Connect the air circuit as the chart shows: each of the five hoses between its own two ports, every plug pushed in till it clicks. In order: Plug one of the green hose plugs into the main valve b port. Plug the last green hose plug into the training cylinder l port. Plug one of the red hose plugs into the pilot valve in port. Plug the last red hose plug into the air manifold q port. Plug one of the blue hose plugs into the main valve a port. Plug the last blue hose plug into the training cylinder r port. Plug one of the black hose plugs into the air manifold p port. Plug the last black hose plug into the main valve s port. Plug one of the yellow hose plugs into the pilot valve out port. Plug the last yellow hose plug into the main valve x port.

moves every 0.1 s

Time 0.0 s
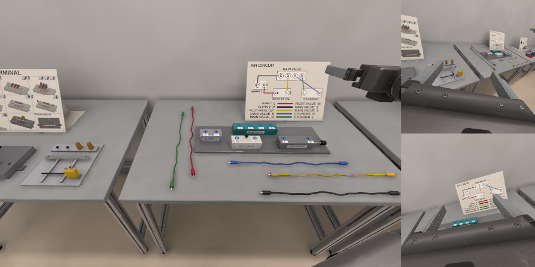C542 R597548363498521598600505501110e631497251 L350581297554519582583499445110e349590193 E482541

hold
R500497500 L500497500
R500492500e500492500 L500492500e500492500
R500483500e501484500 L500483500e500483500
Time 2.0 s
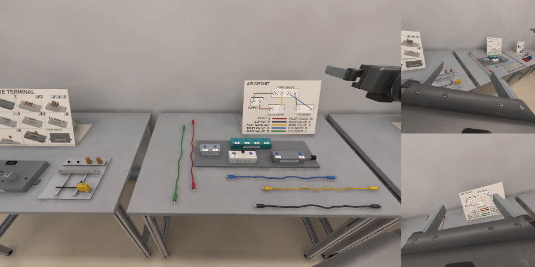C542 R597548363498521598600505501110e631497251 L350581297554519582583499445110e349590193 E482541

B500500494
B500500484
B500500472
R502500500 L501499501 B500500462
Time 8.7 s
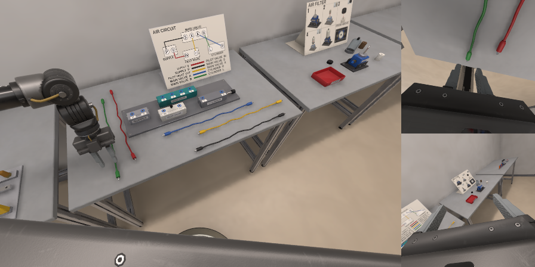C555 R641544317536521591593505463110e629492200 L416650320517593466590500544034e364566303 E505554

hold
L501513497e501500501
L502526495e504501504
L502534493e506504506
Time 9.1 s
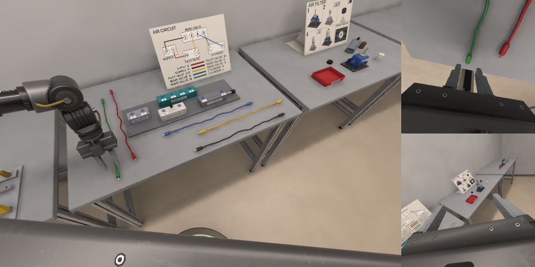C555 R641544317536521591593505463110e629492200 L417656318516593466590500544034e365567304 E505554

L502534494501500500500
L502529494
L502521496
L501512498
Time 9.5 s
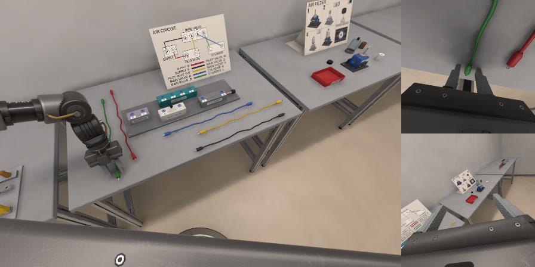C555 R641544317536521591593506463110e630492200 L417667316516593467590500544034e367571305 E505554

hold
hold
L500499500500500500466
hold
hold
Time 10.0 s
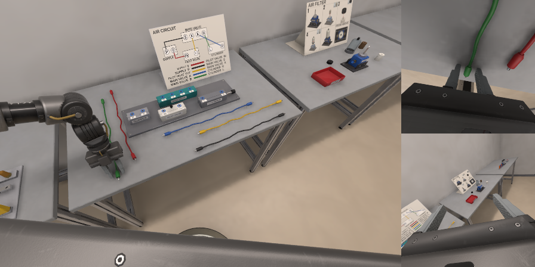C555 R641544317536521591593506463110e629492200 L418667316516593467590500544028e367572305 E505554

hold
hold
hold
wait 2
L501489502
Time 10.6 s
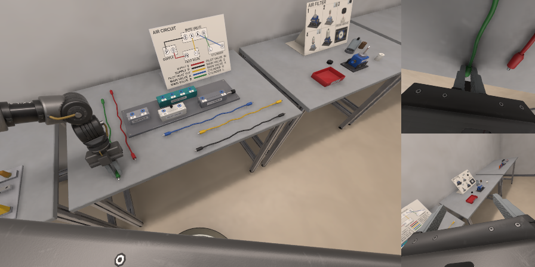C555 R641544317536521591593506463110e629492200 L418667316516593467590500544013e367572305 E505554

L503476505
L507461510501501499500e499474504
L510452515503502499500e500466505
L515447523510504496500e496465501
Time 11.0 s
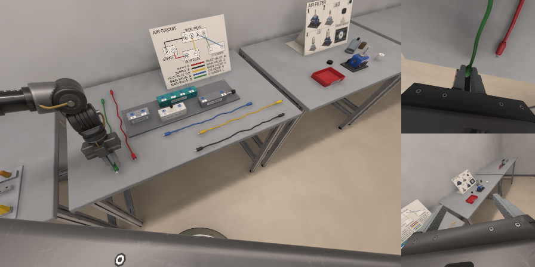C555 R641544317536521591593505463110e630493200 L419657319517593468590498543013e367563306 E505554

L520448531517506494500e494470495
L525456539524509492500
L529466546528511492500
L532478552531512493500
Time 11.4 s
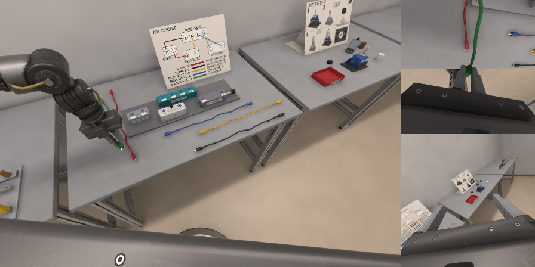C555 R641543317536521591593505463110e629492200 L429636335524597495593479528013e365553305 E505554

L535487555532512495500
L536495557533511497500
L537500558533511498500
L535502557533510499500
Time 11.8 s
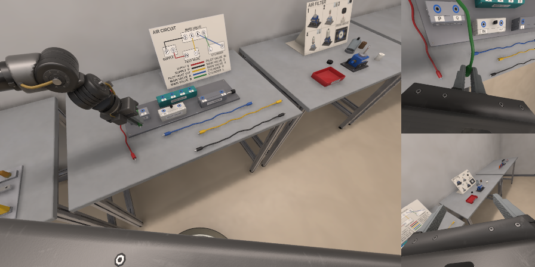C555 R641544317536521591593506463110e629492200 L443632357530590532595468501013e368557308 E505554

L535502557534509501500
L535502557534508503500
L535502557534507505500e521533513
L535503557534505506500e525536513
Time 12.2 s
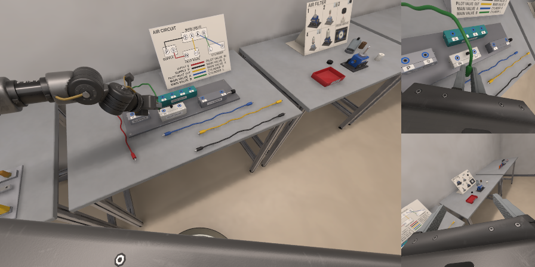C555 R641543316536521591593505463110e629492200 L458633380533569564594477476013e376568314 E505554

L534505556532504507500e531538514
L532508554528502507500e538536516
L530510550522501506500
L527513543514501504500
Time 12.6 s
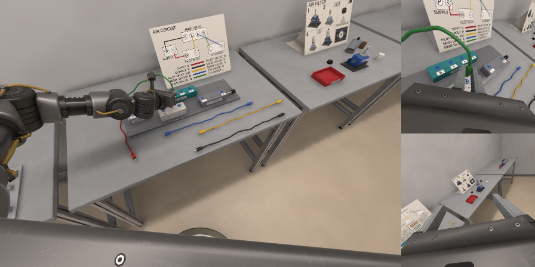C555 R641543316536521591593505463110e629492200 L469634399531547583594494467013e390581321 E505554

L523515536508500502500
L517516526
L512515518
L506510509
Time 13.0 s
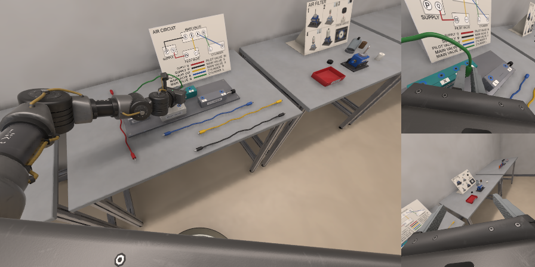C555 R641543316536521591593506463110e629492200 L478640413530539587594500467013e403587325 E505554

hold
hold
hold
hold
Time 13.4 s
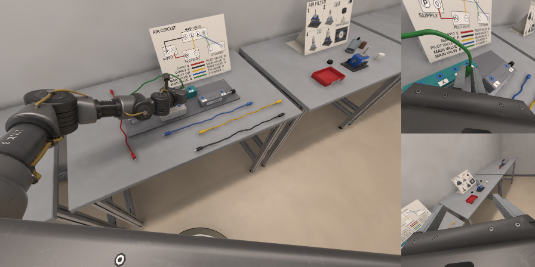C555 R641543317536521591593505463110e629492200 L479641414530539587594500467013e405587325 E505554

hold
hold
hold
hold
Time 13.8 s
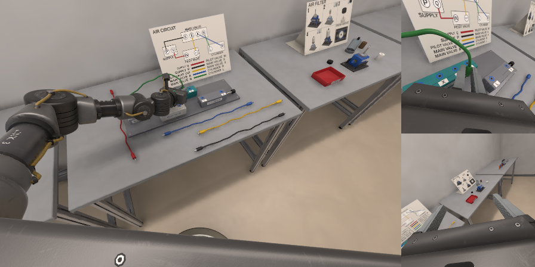C555 R641543317536521591593506463110e629492200 L479641414530539587594500467013e405587325 E505554

hold
hold
hold
hold
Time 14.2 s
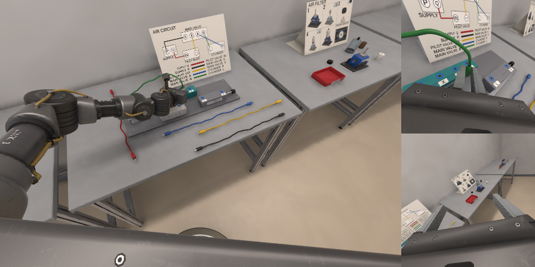C555 R641543317536521591593506463110e629492200 L479642414530539587594500467013e405587325 E505554

hold
hold
hold
hold
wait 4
